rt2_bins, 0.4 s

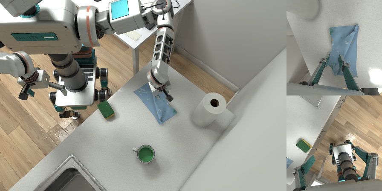R 411 81 222, 0 0 -100, 0 -100 0, 144. L 373 643 84, -9 19 -98, 29 -94 -21, 34. Camera 823 507 1085, -41 3 -91, 4 100 1

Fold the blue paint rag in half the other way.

0 128 128 128 128 128 128 0 71 142 128 99 127 106 195
